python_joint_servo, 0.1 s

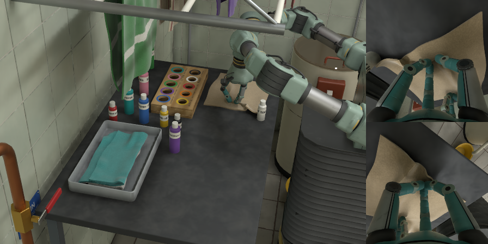R joints 101 38 -86 96 -124 124 15, 510 -198 13, 0 1 -100, -100 -1 0, 1, tips 0 -13 140, 3 -3 142, -6 -5 143. L joints 114 5 -105 78 -95 99 38, 511 -32 20, 1 -1 -100, 100 0 1, 12, tips 0 27 146, 1 4 146, -10 2 149. Torso joints 54. Base. Camera 341 1556 1027, 19 -80 -57, -97 -25 3
right.servo_j([1.758, 0.661, -1.494, 1.670, -2.157, 2.161, 0.264])
right.gripper.move(0.001)
right.move_thumb(0.000, -0.013, 0.140)
right.move_index(0.003, -0.003, 0.142)
right.move_middle(-0.006, -0.005, 0.143)
left.servo_j([1.982, 0.087, -1.837, 1.358, -1.651, 1.727, 0.663])
left.gripper.move(0.012)
left.move_thumb(0.000, 0.027, 0.146)
left.move_index(0.001, 0.004, 0.146)
left.move_middle(-0.010, 0.002, 0.149)
torso.move(0.054)
base.move(0.000, 0.000, 0.000)

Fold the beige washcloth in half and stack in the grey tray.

right.servo_j([1.754, 0.665, -1.501, 1.663, -2.161, 2.157, 0.258])
right.gripper.move(0.024)
right.move_thumb(0.000, -0.004, 0.135)
right.move_index(-0.023, -0.013, 0.122)
right.move_middle(0.024, -0.014, 0.121)
left.servo_j([1.977, 0.092, -1.847, 1.360, -1.655, 1.729, 0.661])
left.gripper.move(0.000)
left.move_thumb(0.000, 0.016, 0.146)
left.move_index(0.000, 0.000, 0.147)
left.move_middle(-0.002, -0.001, 0.147)
